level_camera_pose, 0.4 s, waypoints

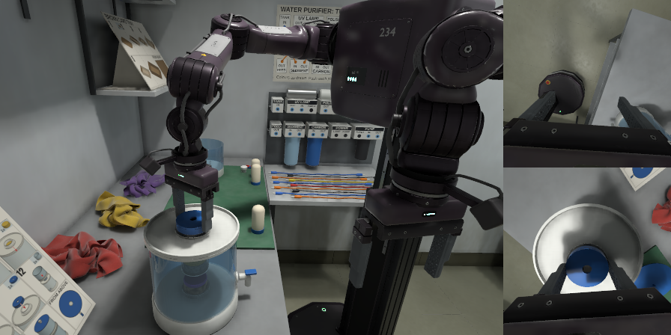R -113 329 531, 1 100 0, -80 1 60, 71. L 211 274 320, 0 100 1, -98 0 -19, 110. Base. Camera 1322, 1 36 93, 100 -3 0
R472582383501600500420501560071 L553568330500600501402500481110 B500500500

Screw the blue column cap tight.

R472585383500600500494500600062
